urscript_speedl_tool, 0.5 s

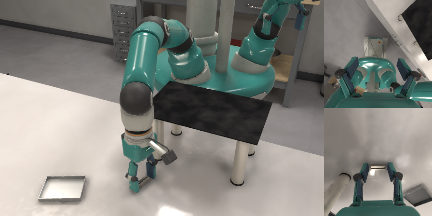R -51 589 601, 3 100 -2, -64 0 -77, 50. L 332 305 882, 0 100 0, -94 0 -33, 96. Camera 604, 0 53 85, 100 1 0

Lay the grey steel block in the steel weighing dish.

speedl(in_tool([0.000, 0.000, 0.000, 0.00, 0.00, 0.00]), a=5) # right
rq_move(178) # right
speedl(in_tool([0.000, 0.000, 0.000, 0.00, 0.00, 0.00]), a=5) # left
rq_move(0) # left
